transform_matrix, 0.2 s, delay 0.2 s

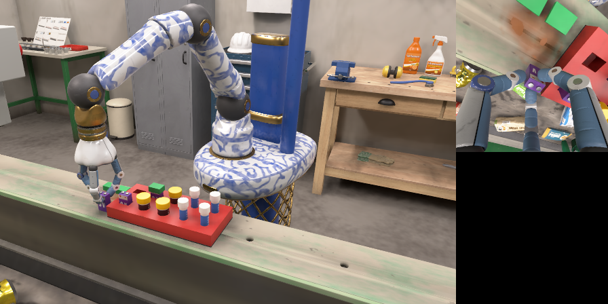R 573 -17 43, -1 0 -100, -23 97 0, 21, tips 0 -18 146, 17 8 146, -17 8 146. Base. Camera 1004 664 492, -74 -54 -40, -59 80 2
matrix: -0.973 -0.231 -0.007 0.573 -0.231 0.973 0.000 -0.017 0.007 0.002 -1.000 0.043; gripper: 0.021; thumb: 0.000 -0.018 0.146; index: 0.017 0.008 0.146; middle: -0.017 0.008 0.146
base: 0.000 0.000 0.000

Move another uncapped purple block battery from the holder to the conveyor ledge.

matrix: -0.973 -0.231 -0.007 0.571 -0.231 0.973 0.000 -0.013 0.006 0.002 -1.000 0.069; gripper: 0.034; thumb: 0.000 -0.025 0.147; index: 0.022 0.012 0.147; middle: -0.022 0.013 0.147
